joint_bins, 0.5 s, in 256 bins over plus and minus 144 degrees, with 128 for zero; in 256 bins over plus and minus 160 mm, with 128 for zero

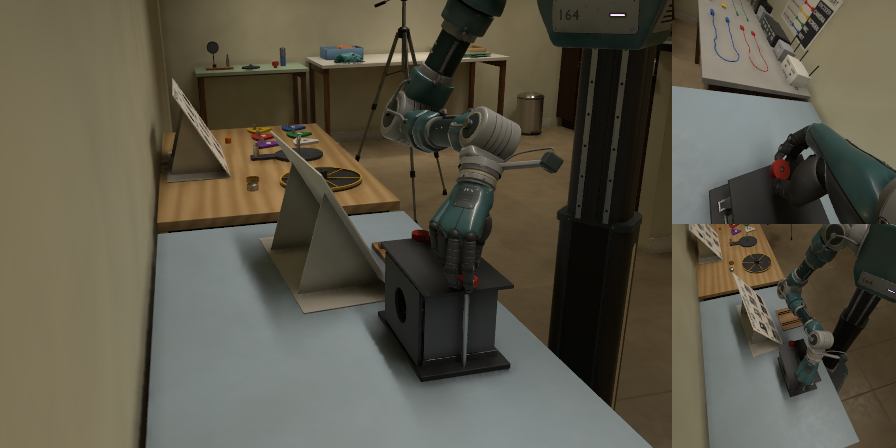R joints 6 30 -51 120 -5 -75 51, 386 -29 162, 0 0 -100, 99 14 0, 20, tips 12 28 124, 25 62 125, 6 62 125, -10 40 59, -21 40 53. Torso joints 903. Base. Camera 1208 411 575, -72 -61 -33, -64 77 -2

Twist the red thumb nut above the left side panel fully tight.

127 125 128 128 123 124 133 12 129 128 128 128 128 128 128 128 128 128 129 127 128 129 127 127 128 128 128
